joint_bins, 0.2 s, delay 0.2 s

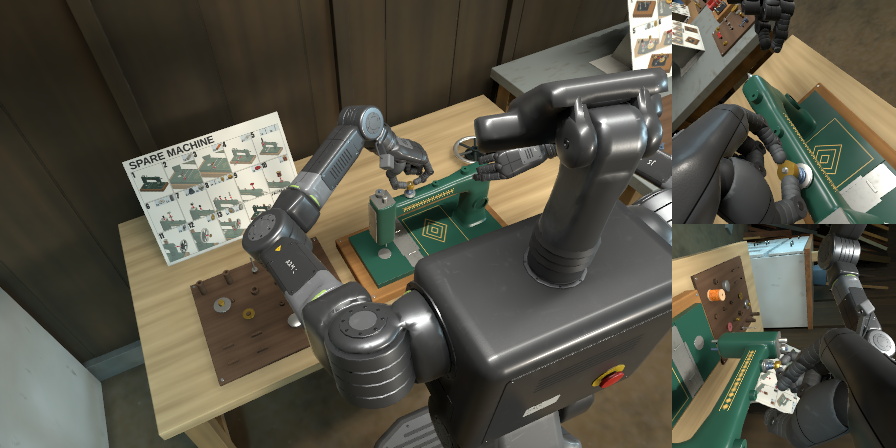R joints 7 62 -7 121 -74 53 85, 400 -213 280, 66 32 -68, -27 95 19, 10, tips 15 29 124, 15 64 125, 6 43 75, -10 40 66, -22 39 59. L joints 69 11 -66 74 88 -73 -40, 474 -74 239, 0 0 -100, 9 100 0, 6, tips 21 -31 107, 19 -61 108, 6 -45 63, -10 -43 56, -22 -42 51. Torso joints 377. Base. Camera -245 318 1036, 64 -18 -75, -36 -93 -8

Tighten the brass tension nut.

128 128 128 128 128 128 128 27 128 128 128 128 128 128 128 128 128 128 128 128 128 128 128 129 126 128 123 131 124 120 0 128 128 128 128 128 128 128 128 128 128 128 128 128 128 128 128 128 128 128
